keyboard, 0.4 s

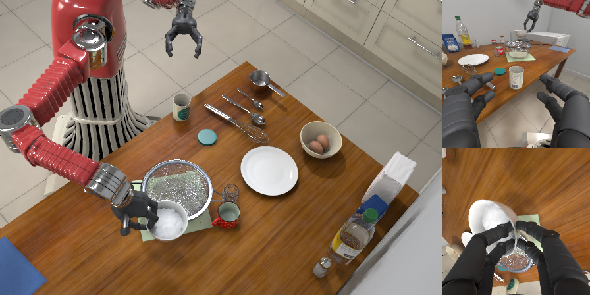R -82 1174 553, 36 93 5, -93 36 -4, 0, tips 18 -7 146, 18 6 146, -18 5 146, -18 -8 146. L -12 1206 1243, 3 24 -97, -100 0 -3, 78, tips 18 47 146, 18 -47 147, -18 -47 146, -18 47 147. Camera 2120, 9 82 56, 99 -10 0

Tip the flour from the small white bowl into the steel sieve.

R> a7 r12 w70 i4 e11 j11
